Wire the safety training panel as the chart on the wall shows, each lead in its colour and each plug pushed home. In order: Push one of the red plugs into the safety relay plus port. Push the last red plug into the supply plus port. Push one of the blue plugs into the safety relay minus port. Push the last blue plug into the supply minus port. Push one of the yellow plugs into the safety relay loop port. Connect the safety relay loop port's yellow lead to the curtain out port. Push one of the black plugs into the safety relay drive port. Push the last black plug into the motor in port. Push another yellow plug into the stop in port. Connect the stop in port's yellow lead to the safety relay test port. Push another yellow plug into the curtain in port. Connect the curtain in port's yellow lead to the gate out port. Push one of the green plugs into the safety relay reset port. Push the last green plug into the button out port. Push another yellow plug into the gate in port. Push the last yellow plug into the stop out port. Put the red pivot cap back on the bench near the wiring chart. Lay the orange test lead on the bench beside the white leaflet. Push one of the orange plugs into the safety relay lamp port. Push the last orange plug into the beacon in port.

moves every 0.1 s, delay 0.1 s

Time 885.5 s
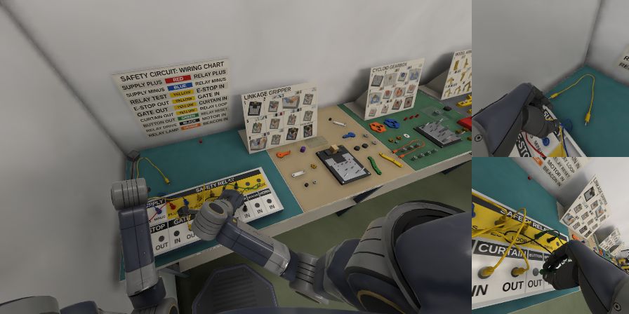C552 R497655310520598496518500598003t515537625i524554625m506556626r490543556l478542550e548635257 L414641322509589545599488503012t515473625i515434626m506457574r490459566l479461560e455635234 E489552

L487505492496483502500e514497515
L489505493496483502500e514496516
L491506494496483502500
L493508495496483502500
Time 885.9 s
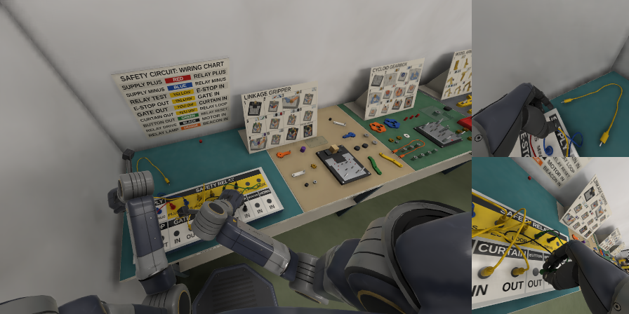C552 R497655310520598496518500598003t515537625i524554625m506556626r490543556l478542550e548635257 L407644318494592539594492533012t515473625i515434626m506457574r490459566l479461560e462633242 E489552

L495510497496483502500
L496511498496483502500
L498513498496484502500
L500514499496484502500
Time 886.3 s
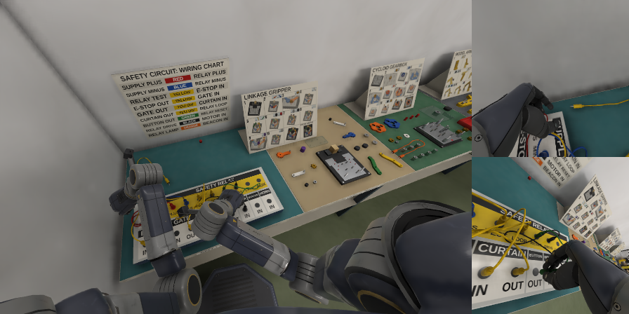C552 R496655310520598496518500598003t515537625i524554625m506556626r490543556l478542550e548635257 L405650317482594530583498556012t515473625i515434626m506457574r490459566l479461560e467630250 E489552

L501509499497489502500
L500502499499496501500
L500500499
hold
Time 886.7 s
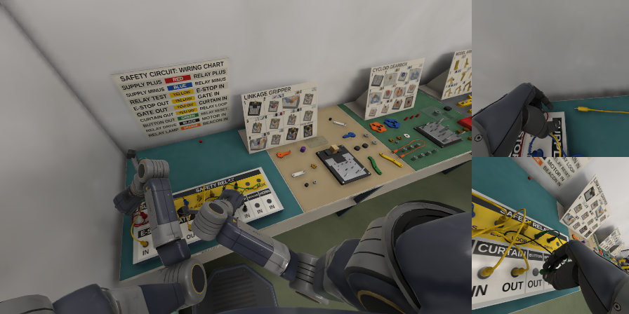C552 R496655310520598496518500598003t515537625i524554625m506556626r490543556l478542550e548635257 L405652316478594526576501564012t515473625i515434626m506457574r490459566l479461560e468629253 E489552

hold
R498502499
R496505499
R498505499
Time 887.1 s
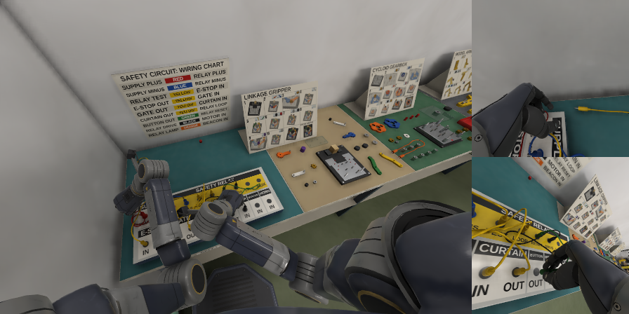C552 R496656310520598496518500598003t515537625i524554625m506556626r490543556l478542550e548635257 L405652317478594526577501564012t515473625i515434626m506457574r490459566l479461560e468629253 E489552

R502503500
R504503501
R504502501
R502502500
